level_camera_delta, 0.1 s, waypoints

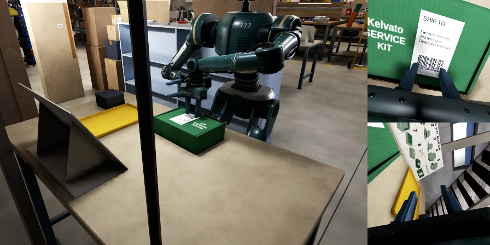R -70 375 1138, -85 2 -53, -3 -100 1, 50. L 33 437 1003, -7 100 -5, -70 -1 71, 44. Base. Camera 527, 0 43 90, 100 1 0

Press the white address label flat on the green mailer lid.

R500501499500499500500 L505490495500500500505 B500500500
